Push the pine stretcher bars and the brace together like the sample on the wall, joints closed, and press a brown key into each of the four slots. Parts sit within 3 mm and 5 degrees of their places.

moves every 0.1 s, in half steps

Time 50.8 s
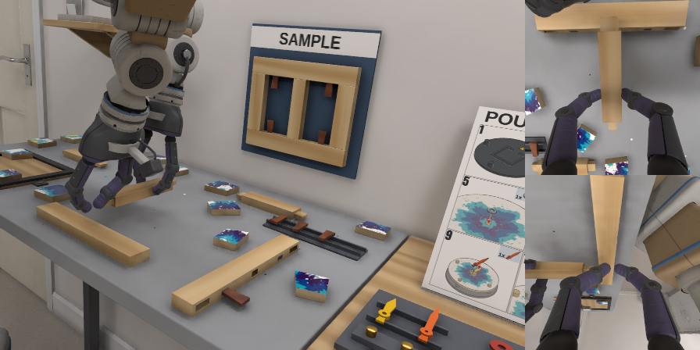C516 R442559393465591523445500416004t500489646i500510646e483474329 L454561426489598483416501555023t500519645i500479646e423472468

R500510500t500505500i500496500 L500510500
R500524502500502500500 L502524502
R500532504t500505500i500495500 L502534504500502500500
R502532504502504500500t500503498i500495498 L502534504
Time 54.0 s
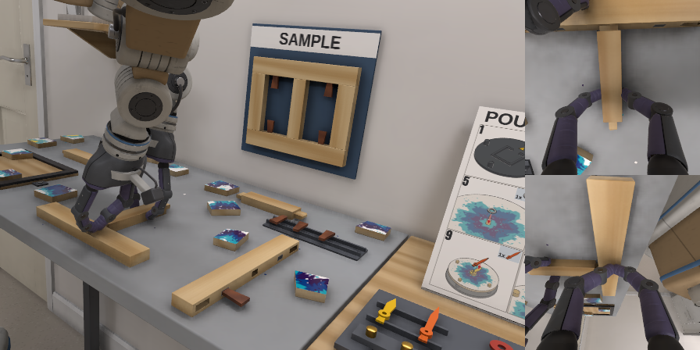C516 R443568395465590524444501417000t500496644i500506645e482481330 L452572423489598483417501555023t500519645i500479646e424479466

L493498490
L493498490
L493496490
L491496491
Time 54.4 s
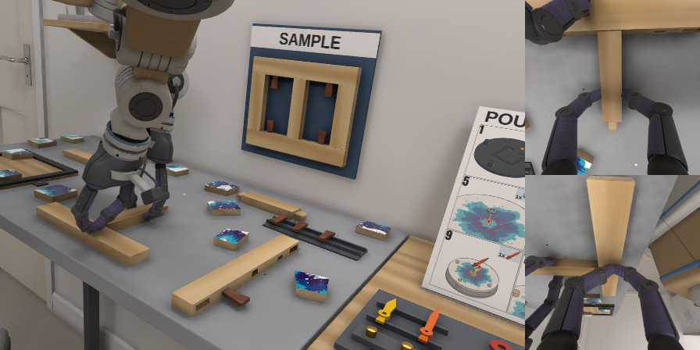C516 R443568395465590524444500417000t500496644i500506645e482481330 L451572422490598483417501555023t500519645i500479646e424479466

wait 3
R500518496
hold
hold
L498498498t500485494i500525489
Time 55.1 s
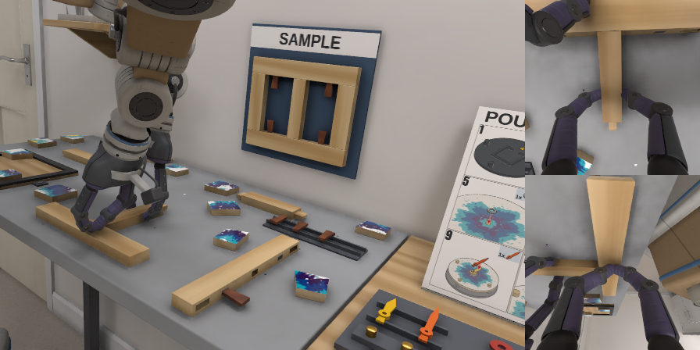C516 R443568395465590524444500417000t500496644i500506645e482481330 L451572422490598483417501555023t500519645i500479646e424479466

R500514496 L500494502500500500500t500501500i500501500
R500494496 L500480502t500502500i500498500
R500470496500500500500 L500462502t500504500i500497500
R500446498500506502500 L502440502500506498500t500511500i500491500
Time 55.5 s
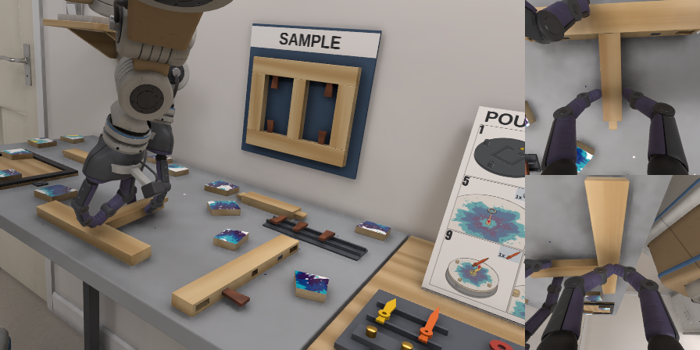C516 R443565395465590524443500418000t500496644i500506645e482479330 L451567423490598483417501556031t500523646i500476646e423477466

R504438498494514500500 L502428502500514496500t500512500i500490500e502442506
R512454503486534501500 L505442510500534494500t500508500i500493500e502438498
R523476509480554503500 L509464519497554490500e500454498
R535490510476572504500 L514484527497572488500e502472494
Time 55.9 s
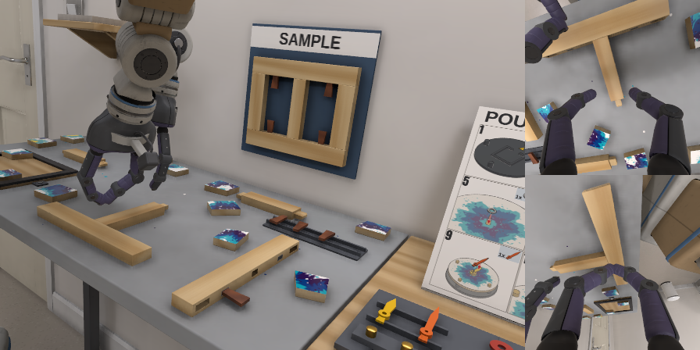C516 R447557396471593524422491438000t500496644i500506645e483474330 L453557426491598484437507577049t500533646i500468647e422466467

R541496509474584504500 L516494533497584486500e502482496
R541500511474590504500 L516498533497590484500e500488498
R539502512478590501500 L516498533499588484500e500490498
R537502510482586501500 L514498533499588486500e502488496
